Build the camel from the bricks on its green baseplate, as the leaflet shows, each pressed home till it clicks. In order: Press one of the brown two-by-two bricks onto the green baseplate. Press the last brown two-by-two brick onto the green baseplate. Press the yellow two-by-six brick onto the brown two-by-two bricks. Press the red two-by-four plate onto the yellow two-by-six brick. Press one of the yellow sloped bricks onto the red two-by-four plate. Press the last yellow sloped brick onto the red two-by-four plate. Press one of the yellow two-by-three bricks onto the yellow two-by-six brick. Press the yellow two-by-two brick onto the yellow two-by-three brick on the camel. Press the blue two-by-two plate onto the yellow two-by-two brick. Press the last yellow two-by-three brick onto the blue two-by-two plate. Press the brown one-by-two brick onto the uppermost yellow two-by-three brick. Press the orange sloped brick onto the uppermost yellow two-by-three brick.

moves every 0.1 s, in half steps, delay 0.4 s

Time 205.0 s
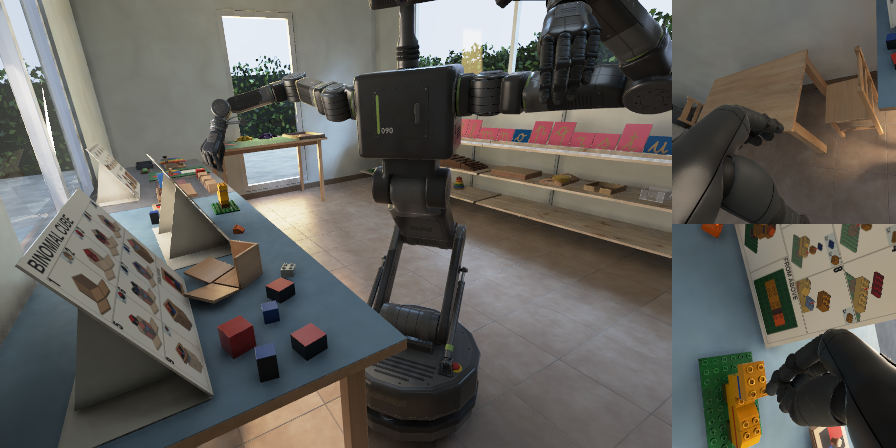C520 R381558590493595530468527409000t516556619i525551625m505542621r490540566l478539559e462488614 L587504403500600500546500589096t515512623i521394624m504394625r487393622l472396602e660503436

Rr500500497l500500498
Rr500500497l500500498
Rr500501497l500500498
Rl500501498
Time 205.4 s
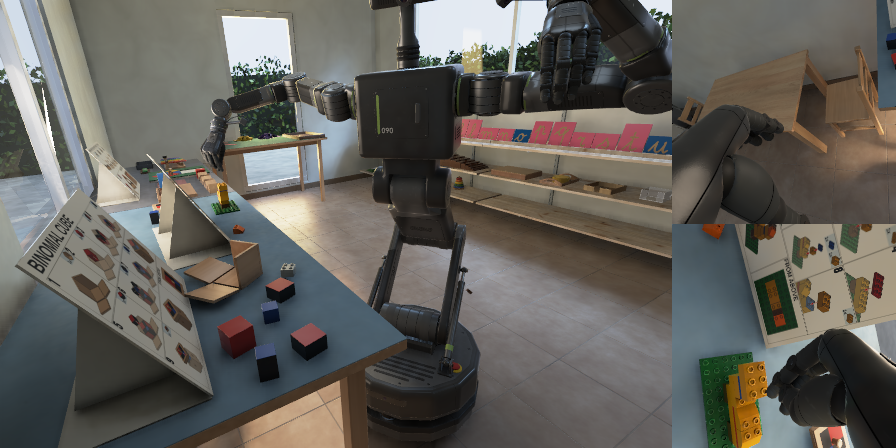C520 R381558590493595530468527409000t515557618i523549624m505539619r490540561l479540556e462488614 L587504403500600500546500589096t515512623i521394624m504394625r487393622l472396602e660503436

Rr500501497l500501498
Rl500501498
Rr500501498
hold
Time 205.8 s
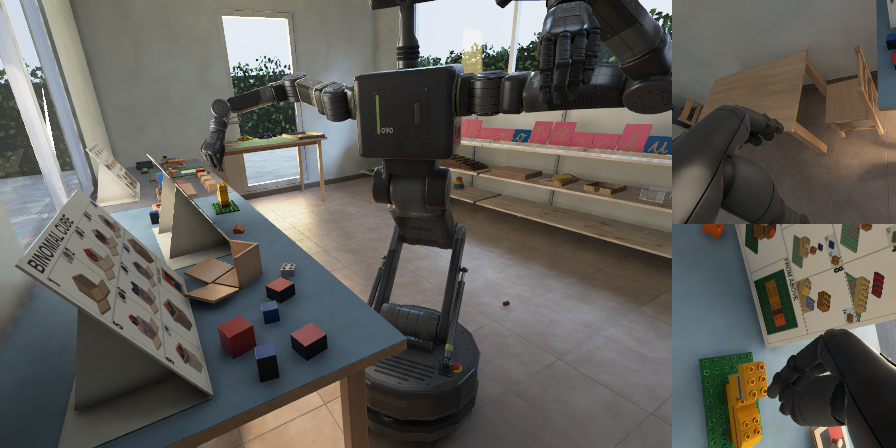C520 R381558590493595530468527409000t515557618i523549624m505539619r490541559l479540553e462488614 L587504403500600500546500589096t515512623i521394624m504394625r487393622l472396602e660503436

Rr499502499
hold
hold
hold
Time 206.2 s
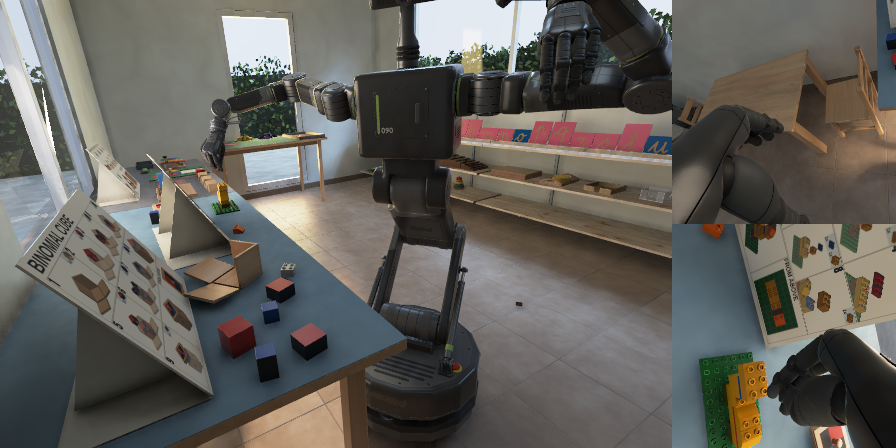C520 R381558590493595530468527409000t515557618i523549624m505539619r490542556l478541551e462488614 L587504403500600500546500589096t515512623i521394624m504394625r487393622l472396602e660503436

R505480509501502497500t503513491i497487494m500499499r500500501
R512460521501504496500t501493501i500504500m501514505l500500502
R517434538502508495500t500473506i500522502m501529506r500498505l501497505
R521416548504512492500t499465508i500528503m501532506r500497508l501498504
R521394556505514490500t498459508i501521501l500499503
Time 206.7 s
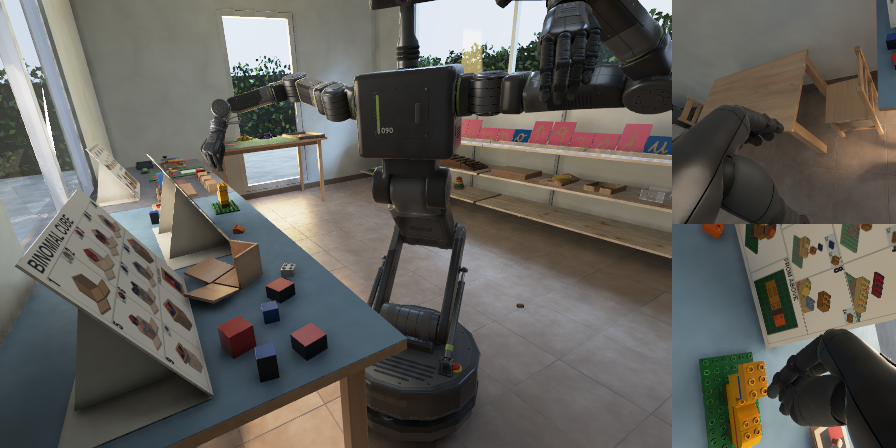C520 R381557590493595531468527409000t516557618i524549624m505540619r489543556l478542551e462487614 L587504403500600500546500589096t515512623i521394624m504394625r487393622l472396602e660503436

R521380562505516490500i499513500m501520504r500499505l500500502
R523378568505516490500i498505499e515448489
R526382571507516489500l501500502
R526380571506516487500
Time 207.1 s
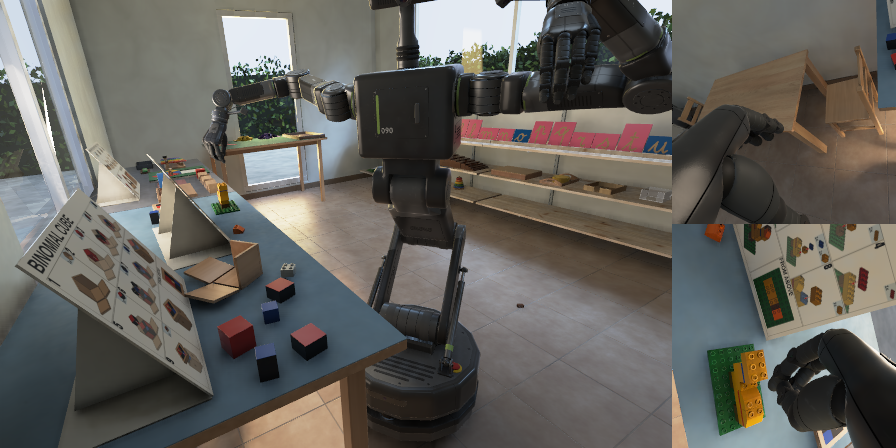C520 R385545598499595532464529412018t516534623i525570626m506566624r490540562l478539556e466482615 L587504403500600500546500589096t515512623i521394624m504394625r487393622l472396602e660503436

R523380568507516489500l501500502
R521386561507514489500
R518400553508512491500
R514422542506510492500
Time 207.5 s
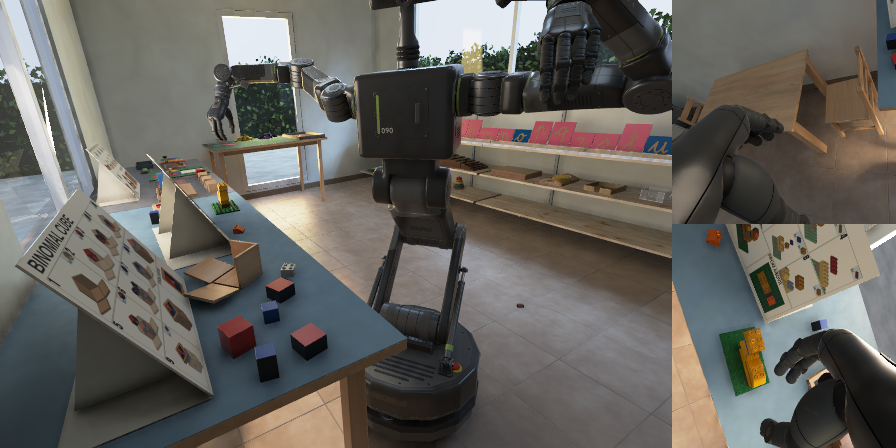C520 R390522612509593535457535417046t515516624i524577625m506577626r490540566l478539558e469472612 L587504403500600500546500589096t515512623i521394624m504394625r487393622l472396602e660503436

R510446530504508494500
R505472515
R504488505
R502496499502500499500e501492496
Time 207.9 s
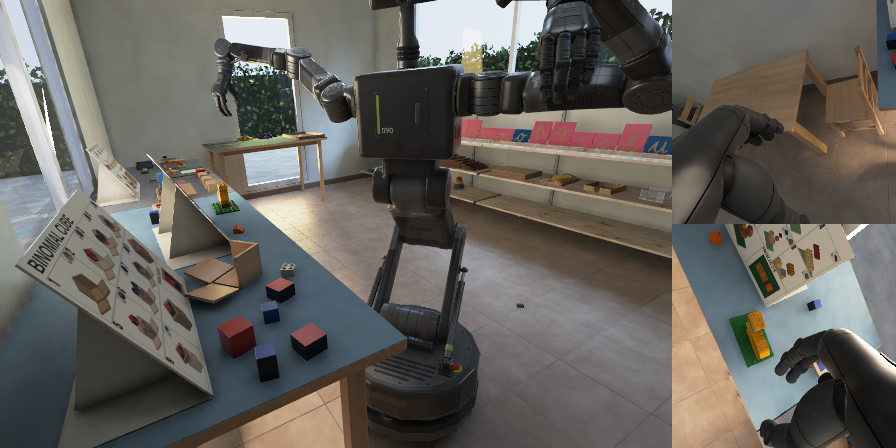C520 R395501624518591537451541423046t515516624i523577625m506577626r490540566l479539559e464465606 L587504403500600500546500589096t515512623i521394624m504394625r487393622l472396602e660503436

hold
hold
hold
R502506499502512506500
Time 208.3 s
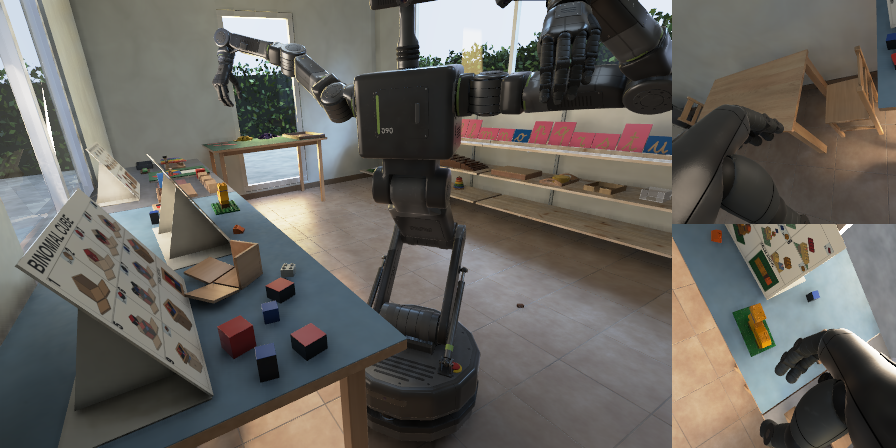C520 R396496627520590537450542424046t515516624i523577625m506577626r490540566l479539559e462464604 L587504403500600500546500589096t515512623i521394624m504394625r487393622l472396602e660503436

R504516501504524511500
R511524502504540518500
R516530503504552524500
R516536503505560528500e591512545
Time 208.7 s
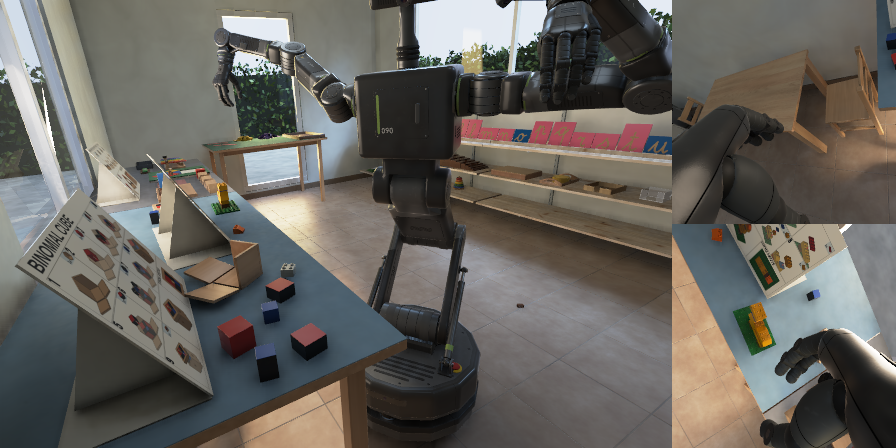C520 R396496627521590538450543425046t515516624i523577625m506577626r490540566l479539559e463463604 L587504403500600500546500589096t515512623i521394624m504394625r487393622l472396602e660503436

R516538503505562528500e579560558
R514540504505566528500e557614567
R513540506506572530500e538644563
R515540507505578528500e524640545
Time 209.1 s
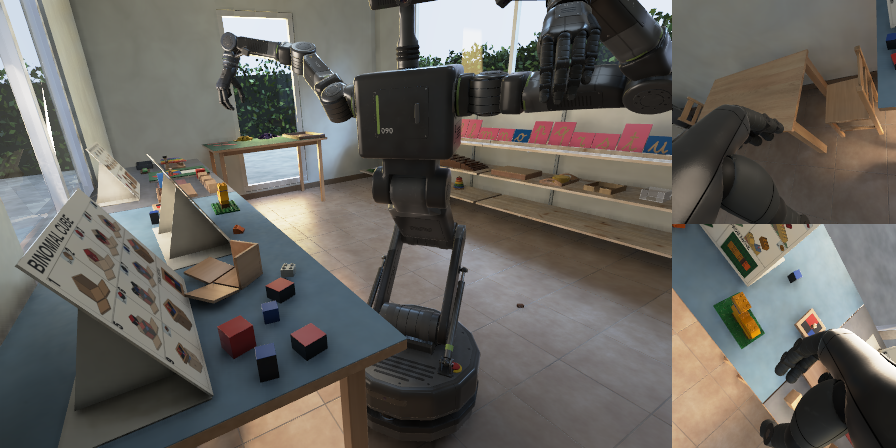C520 R398501628520592535426537444046t515516624i523577625m506577626r490540566l479539559e479464612 L587504403500600500546500589096t515512623i521394624m504394625r487393622l472396602e660503436

R517538507505578528500e513624527
R516538505505578526500e507606514
R516540505505578526500e502588506
R515542507501578523500e498568501
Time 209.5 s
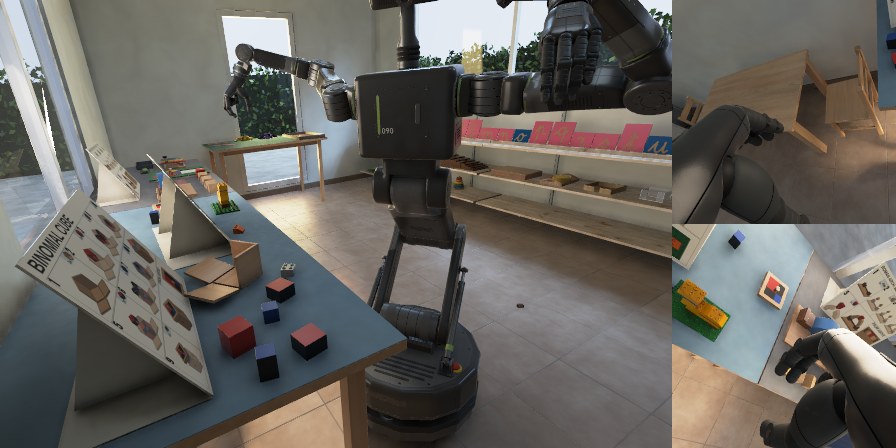C520 R401510629517594530404522485046t515516624i523577625m507577626r490540566l479539559e487488623 L587504403500600500546500589096t515512623i521394624m504394625r487393622l472396602e660503436

R516546509501580523500e495550498
R516546509501580521500e495534498
R518546509502578518500
R518544509499578517500e493508498
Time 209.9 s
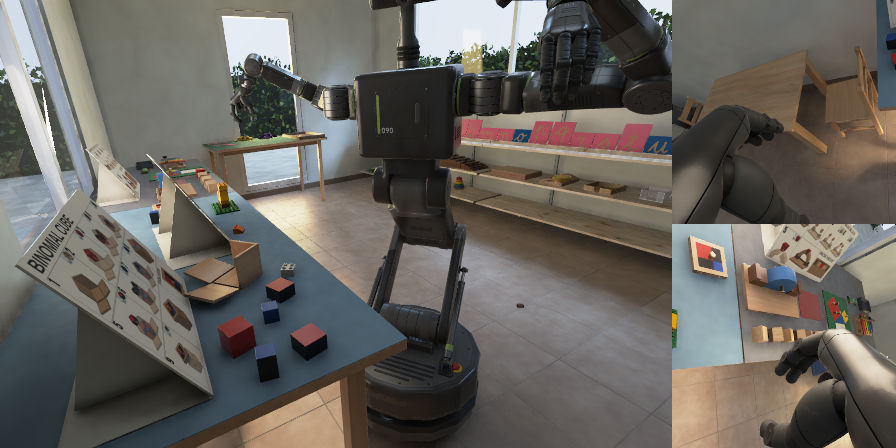C520 R404518631513596524407504536046t515516624i523577625m507577626r490540566l479539559e488506625 L587504403500600500546500589096t515512623i521394624m504394625r487393622l472396602e660503436

R518542509499580517500
R516542509499580517500
R515542507499580515500e475488496
R516546509498580513500e483448499
